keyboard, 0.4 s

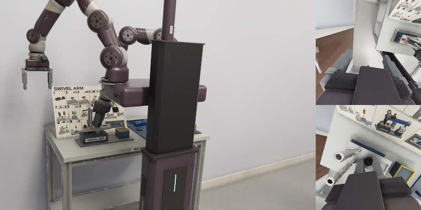R -295 454 1406, -28 95 12, 40 0 92, 26. L -533 239 1229, 0 100 -1, 86 1 51, 94. Base. Camera 551, 2 23 97, 100 -7 0

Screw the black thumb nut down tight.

R> a1 q13 z14
